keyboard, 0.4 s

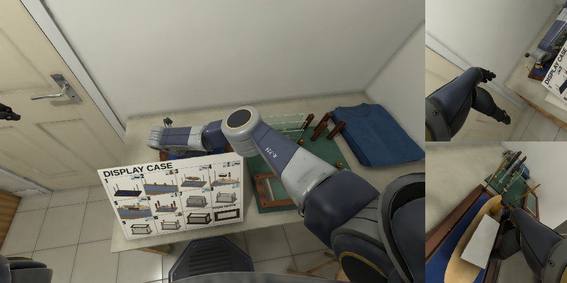R -60 703 375, 1 100 -1, 98 -1 20, 55, tips 14 -1 124, 15 94 125, 6 44 72, -10 41 62, -21 40 57. L -451 317 214, 8 98 19, -36 21 -91, 96, tips 15 12 123, 21 -106 124, 4 -106 125, -13 -107 122, -28 -104 102. Base. Head -9 56. Camera 1548, 0 83 55, 100 0 0

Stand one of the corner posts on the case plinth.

R> r16 w1 middle 0 0 1 ring 0 0 3 little 0 0 1
